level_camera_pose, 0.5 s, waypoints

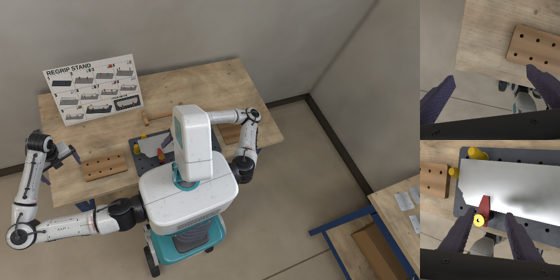R -17 1204 628, -42 91 -3, 85 40 35, 55. L -444 1159 446, 0 100 1, 71 0 70, 128. Base. Camera 1328, 13 87 48, 99 -15 0
R496801407458591497585540535055 L389790361500600501571500570128 B500500500

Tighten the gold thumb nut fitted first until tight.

R495801405485599502599515502050
